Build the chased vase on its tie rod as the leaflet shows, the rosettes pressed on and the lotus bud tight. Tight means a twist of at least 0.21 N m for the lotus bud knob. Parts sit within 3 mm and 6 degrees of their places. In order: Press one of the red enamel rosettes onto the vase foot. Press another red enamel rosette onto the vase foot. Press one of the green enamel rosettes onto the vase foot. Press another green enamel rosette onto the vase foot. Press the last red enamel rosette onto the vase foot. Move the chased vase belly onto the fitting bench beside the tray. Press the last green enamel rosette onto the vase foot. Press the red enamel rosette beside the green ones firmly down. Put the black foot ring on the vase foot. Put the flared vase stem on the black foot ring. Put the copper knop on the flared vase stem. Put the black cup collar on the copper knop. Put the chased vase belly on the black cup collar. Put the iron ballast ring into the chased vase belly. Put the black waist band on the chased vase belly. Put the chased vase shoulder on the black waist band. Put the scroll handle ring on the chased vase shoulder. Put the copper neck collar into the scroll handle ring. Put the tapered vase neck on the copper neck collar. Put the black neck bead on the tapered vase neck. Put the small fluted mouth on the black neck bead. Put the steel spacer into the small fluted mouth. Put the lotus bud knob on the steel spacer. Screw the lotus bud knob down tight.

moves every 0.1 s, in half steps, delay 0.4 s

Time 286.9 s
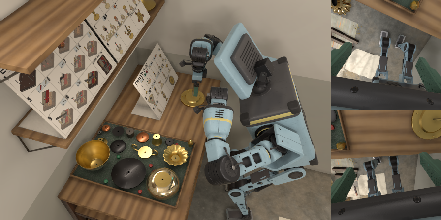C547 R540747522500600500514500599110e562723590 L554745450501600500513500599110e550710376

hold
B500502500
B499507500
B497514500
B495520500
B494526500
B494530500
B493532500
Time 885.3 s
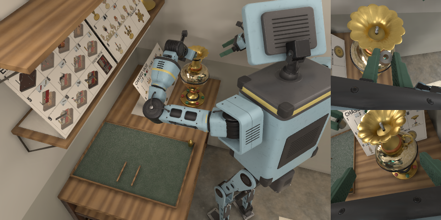C547 R575714562422561512528517595109e672735563 L537713554548565559578500437021e492714458

L507518523501502502500
L503510513
L501504504
hold
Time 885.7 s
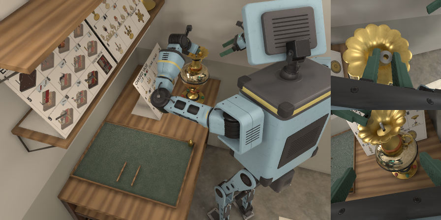C547 R576714562422562512528517595109e672736563 L543717568552565556574499433021e499715469

hold
hold
L498500501
L498502501
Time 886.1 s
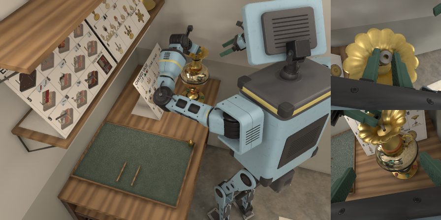C547 R576714562422561512527517595109e672736563 L544719570551565556573500432021e500715471

L497502500
hold
L498500501
hold
hold
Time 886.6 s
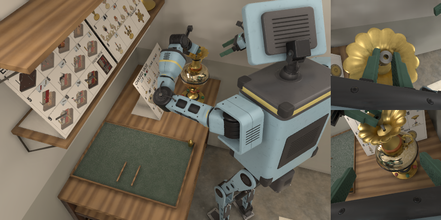C547 R576714562422561512527517595109e672736563 L544720570551565556573500432021e500716470

L500500500
hold
hold
L500502500
hold
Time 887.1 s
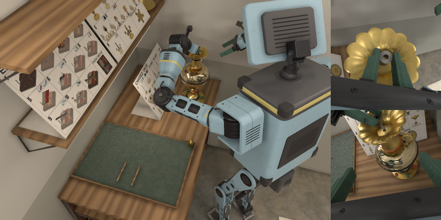C547 R576714562422561512527517595109e672736563 L543720570551565556573500432021e500716471

L501502502
L501502502
L500504500
L500504500
L500504500
L500504500
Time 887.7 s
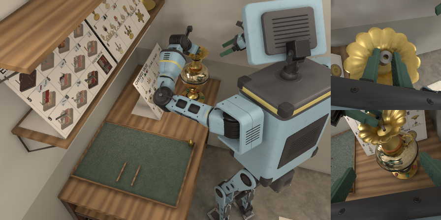C547 R576714562422561512527517595109e672736563 L544720570551565556573500432021e500716471

L500504500
L500504500
L500506500
L500508500
